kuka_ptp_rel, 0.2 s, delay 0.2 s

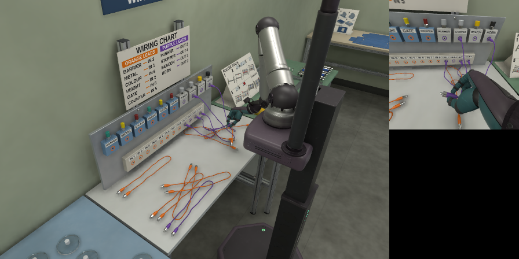R joints 47 57 -6 132 -60 -57 41, 360 -124 180, 22 50 -84, 92 -38 1, 2, tips 17 35 124, 16 59 125, 7 46 62, -10 43 56, -22 42 50. Torso joints 931. Base. Camera -253 1022 1055, 49 -66 -58, -80 -59 0

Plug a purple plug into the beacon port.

PTP_REL {A1 -6.38, A2 -4.92, A3 0.77, A4 -1.29, A5 20.20, A6 6.94, A7 1.95}
GRIP(0.0)
SET_thumb({thumb_x 1.4, thumb_y 5.6, thumb_z -2.9})
SET_index({index_x 1.7, index_y -6.0, index_z -3.7})
